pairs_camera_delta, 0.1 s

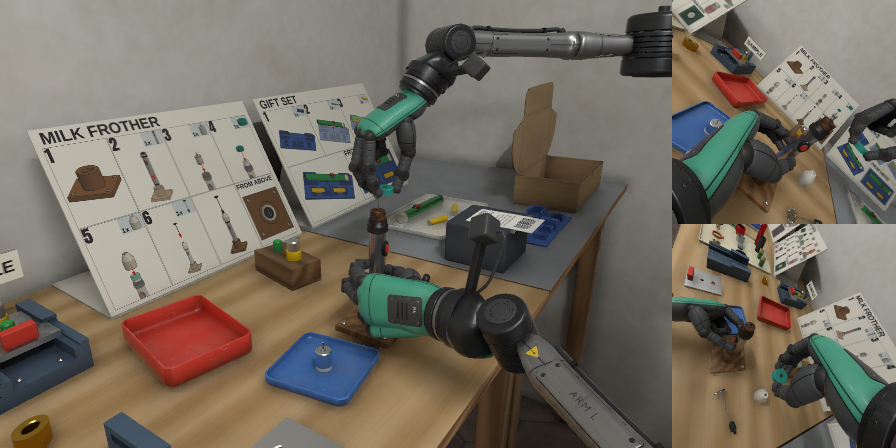R 72 -56 758, 2 94 34, -95 13 -29, 17, tips 15 30 124, 25 62 126, 6 61 125, -10 43 56, -22 41 51. L 56 64 689, -6 -17 98, 100 -4 5, 16, tips 16 -31 124, 25 -62 125, 7 -62 125, -10 -42 56, -22 -41 51. Base. Camera 383, -2 -94 -34

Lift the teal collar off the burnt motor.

R: position x=+3 y=+11 z=+18 rotation rx=+0.0 ry=+0.0 rz=+0.0 grip=-15 thumb thumb_x=+2 thumb_y=+17 thumb_z=-5 index index_x=-2 index_y=-11 index_z=-3 middle middle_x=+1 middle_y=-7 middle_z=-3 ring ring_x=+0 ring_y=+0 ring_z=+0 little little_x=+1 little_y=-1 little_z=+1 | L: position x=+0 y=+0 z=+0 rotation rx=+0.1 ry=+0.0 rz=+0.1 grip=-15 thumb thumb_x=+6 thumb_y=-37 thumb_z=-18 index index_x=-4 index_y=+18 index_z=-8 middle middle_x=-1 middle_y=+17 middle_z=-8 ring ring_x=+0 ring_y=+1 ring_z=+0 little little_x=+1 little_y=+0 little_z=+0
